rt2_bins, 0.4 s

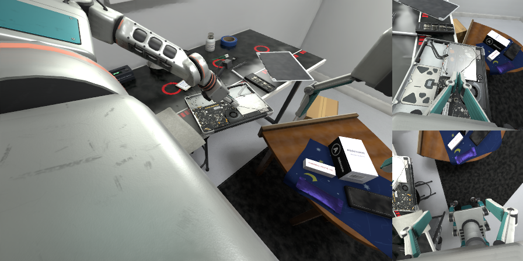R 492 47 254, 0 0 -100, 0 -100 0, 144. L 612 384 38, 66 -21 -72, -31 -95 0, 4. Camera 162 60 507, 38 50 -78, 80 -61 0

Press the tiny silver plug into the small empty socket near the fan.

0 128 128 128 128 128 128 0 129 127 128 127 128 152 250
